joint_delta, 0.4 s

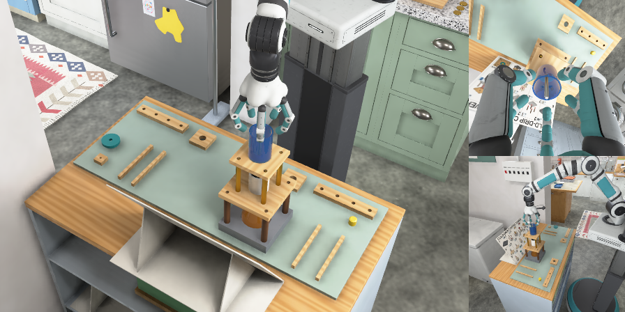R joints -31 35 82 0 64 -45, 577 318 384, -3 -2 -100, 23 97 -2, 70, tips 0 -43 147, 40 -13 147, 25 34 147, -25 35 147, -41 -14 146. Torso joints 933. Base. Camera 1360 1018 1333, -50 -50 -71, -72 69 2

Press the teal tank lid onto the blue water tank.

R500486487500528500501t500500500i500501500m500500500r500500500l500500500 B500500500
